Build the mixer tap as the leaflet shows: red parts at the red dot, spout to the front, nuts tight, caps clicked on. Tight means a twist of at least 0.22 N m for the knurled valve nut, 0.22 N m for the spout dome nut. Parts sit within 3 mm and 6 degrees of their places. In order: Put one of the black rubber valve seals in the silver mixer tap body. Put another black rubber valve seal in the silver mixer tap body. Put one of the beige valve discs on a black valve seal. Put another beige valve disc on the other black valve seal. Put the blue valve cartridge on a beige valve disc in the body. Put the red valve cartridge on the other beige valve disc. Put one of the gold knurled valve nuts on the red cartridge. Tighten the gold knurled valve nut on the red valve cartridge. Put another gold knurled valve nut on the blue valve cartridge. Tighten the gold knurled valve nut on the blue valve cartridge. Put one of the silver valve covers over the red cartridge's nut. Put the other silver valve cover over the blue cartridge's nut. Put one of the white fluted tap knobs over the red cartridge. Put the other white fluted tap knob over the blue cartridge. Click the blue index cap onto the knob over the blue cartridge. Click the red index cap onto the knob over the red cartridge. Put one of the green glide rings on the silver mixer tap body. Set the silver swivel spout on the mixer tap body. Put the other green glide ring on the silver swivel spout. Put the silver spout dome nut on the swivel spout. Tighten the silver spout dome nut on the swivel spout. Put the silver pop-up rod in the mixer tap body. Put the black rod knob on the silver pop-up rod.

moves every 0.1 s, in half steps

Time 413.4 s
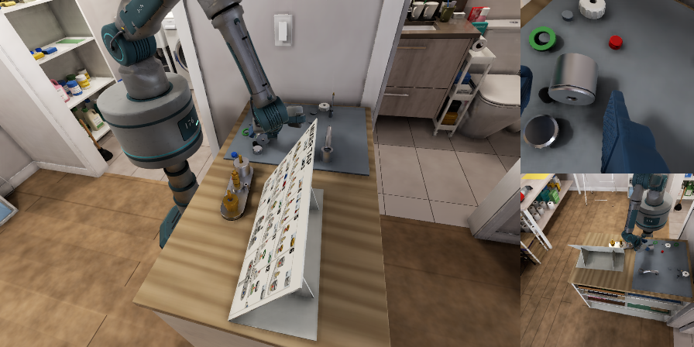C544 R498637441499571570600500501067e457509424

R492502504504474500500
R494500504502484500500
hold
R498498502
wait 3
R500498504
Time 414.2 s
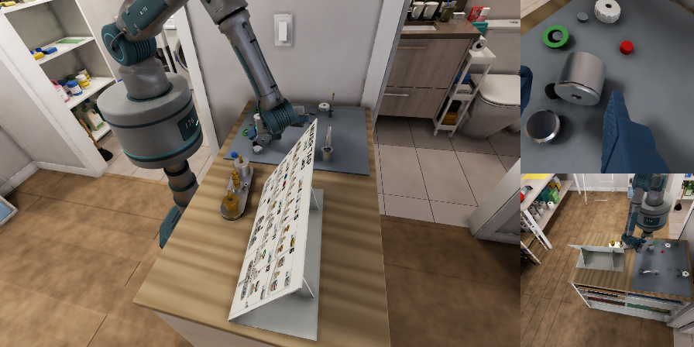C544 R497638441492570570599500511067e459512425

hold
R500498504
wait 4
R498498504
R497500506
R497502508
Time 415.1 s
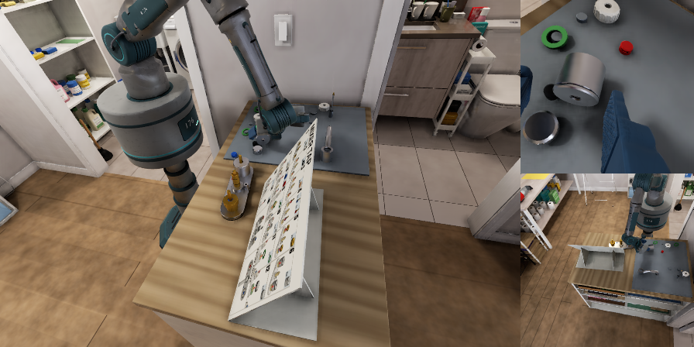C544 R497638442492570570599500511067e459512425

R497502508
R497502508
R497504510
R497506510
R497504510
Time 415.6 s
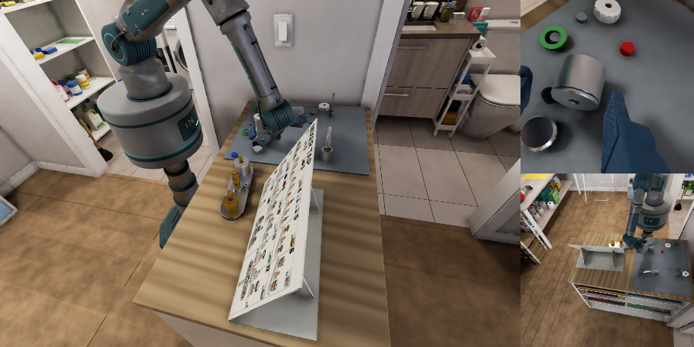C544 R497639444492570570599500511067e460513425

R497504510
R497504512
R497506512
R497506512
R497506512
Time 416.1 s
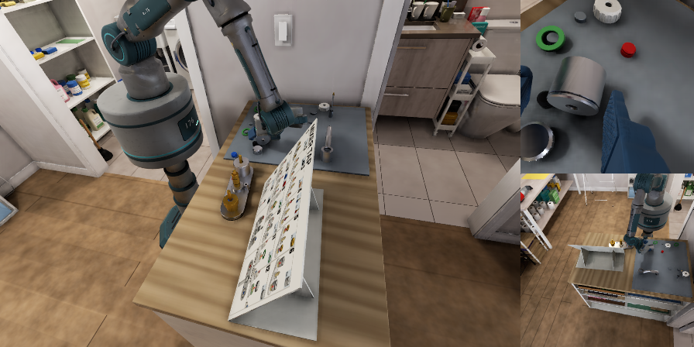C544 R497642446492571570599500511067e461514426

R497504512
R497504512
R497506510
R497506510
R497506510
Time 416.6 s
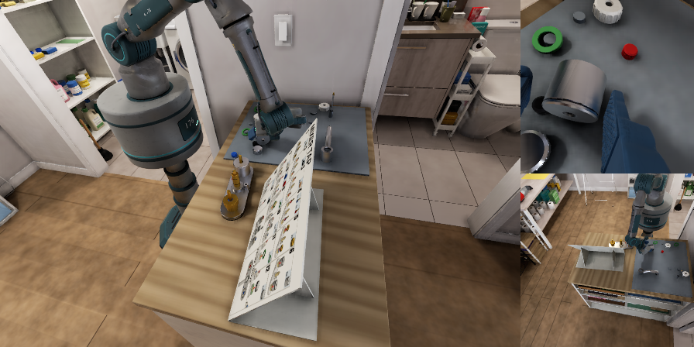C544 R496644448492571570599500511067e462515427

R497504512
R497506512
R497506512
R495506510
R495504510
